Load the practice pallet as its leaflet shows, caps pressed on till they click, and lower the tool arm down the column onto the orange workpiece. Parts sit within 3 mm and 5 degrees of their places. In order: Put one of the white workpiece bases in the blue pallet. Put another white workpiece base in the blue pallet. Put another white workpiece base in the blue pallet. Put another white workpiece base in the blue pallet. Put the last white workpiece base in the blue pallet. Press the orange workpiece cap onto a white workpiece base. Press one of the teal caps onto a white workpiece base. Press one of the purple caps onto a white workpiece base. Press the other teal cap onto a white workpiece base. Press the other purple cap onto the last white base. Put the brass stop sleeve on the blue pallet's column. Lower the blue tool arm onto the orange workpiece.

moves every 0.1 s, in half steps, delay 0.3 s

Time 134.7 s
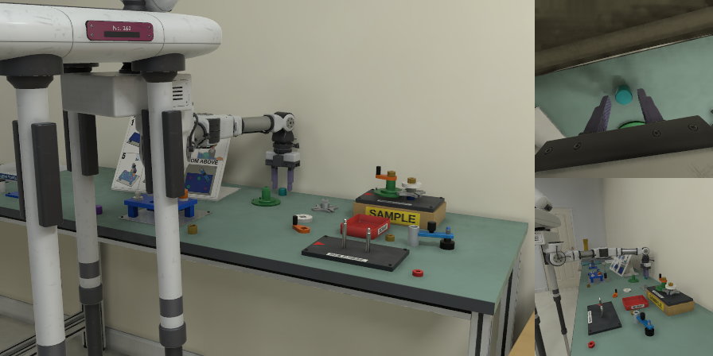C513 R516630748500600500588500453046e457567680

hold
R500500500500500500460
R500500500500500500460
R500500500500500500460
hold
R500500500500500500468
hold
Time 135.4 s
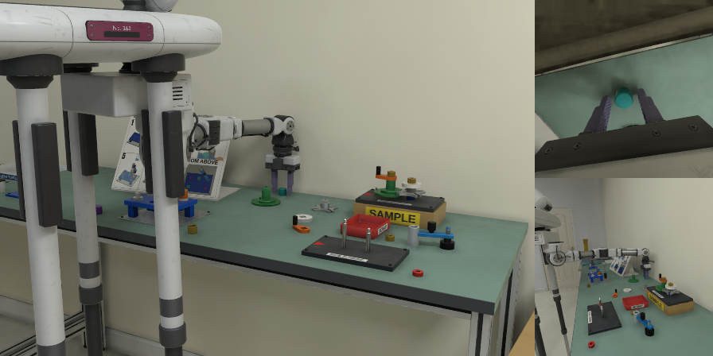C513 R516631748500600500588500453039e457569680

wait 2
R500494500
R500486500
R500472500
R500458500
R500442500
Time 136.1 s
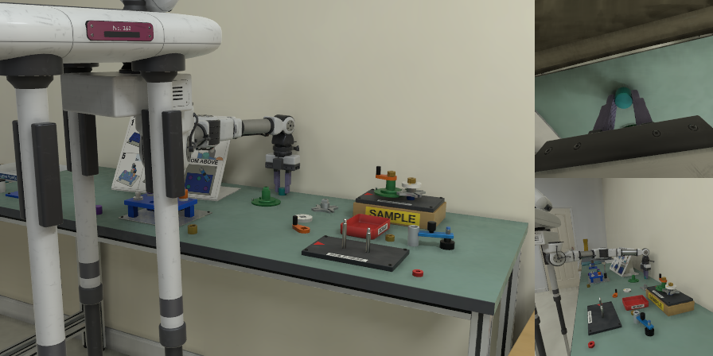C513 R516631748500600500588500453027e457569680

R499432499
R494432494
R490438487
R482448481
R475460477
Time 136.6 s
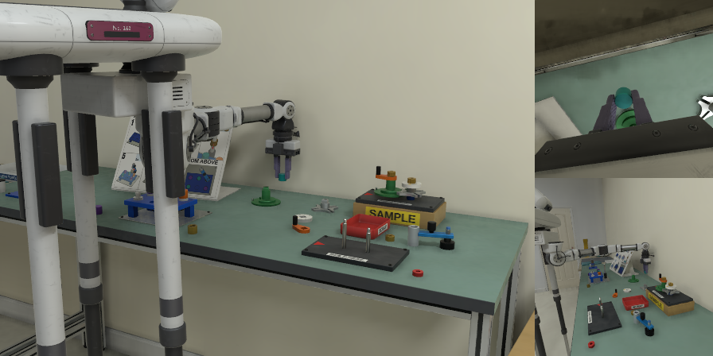C513 R516617748500600500588500453027e456562680

R468474470
R462486461
R451494453
R443498447
R434498441
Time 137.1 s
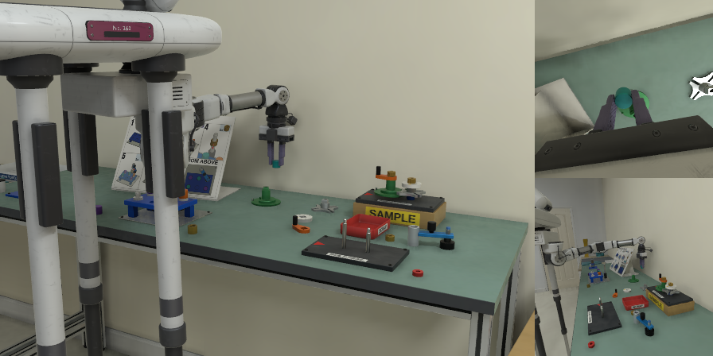C513 R510606741500600501588500453027e445556680

R430498434
R427500431
R427502431
R427500431e411508464
R427500428
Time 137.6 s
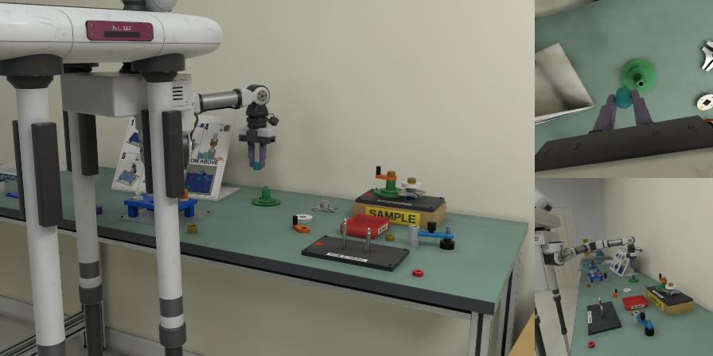C513 R493605726500600501588500453027e420554677

R427502428
R429502433
R434502438
R441502446
R451502456
